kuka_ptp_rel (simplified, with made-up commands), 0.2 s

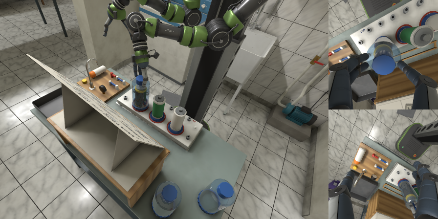R joints 36 -19 134 -11 -77 -165, 319 -420 304, 0 0 -100, -61 79 0, 126, tips 0 -75 145, 12 74 146, -12 74 146. L joints -53 25 72 -39 -110 -75, 442 -143 235, 0 0 -100, 47 88 0, 64, tips 0 41 145, 12 -40 147, -12 -40 147. Torso joints 841. Base. Camera 907 275 750, -57 -32 -76, -60 79 12

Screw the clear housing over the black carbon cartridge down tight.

L: GRIP(54.4)
L: SET_thumb({thumb_x 0.0, thumb_y -5.3, thumb_z 0.0})
L: SET_index({index_x 0.0, index_y 4.1, index_z 0.0})
L: SET_middle({middle_x 0.0, middle_y 4.6, middle_z 0.0})
